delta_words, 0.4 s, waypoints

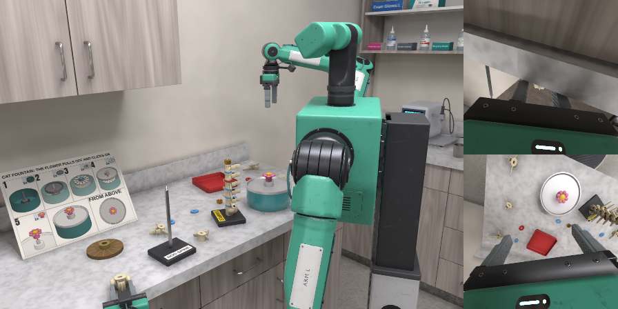R 159 261 1659, 0 100 0, -32 0 -95, 110. L -326 661 959, -36 -7 93, -93 0 -36, 38. Base. Camera 679, -1 28 96, 100 3 0

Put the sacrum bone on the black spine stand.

R right 0 tipaway 0 L right 2 up 1 near 4 tipnear 6 tipright 3 B500500500
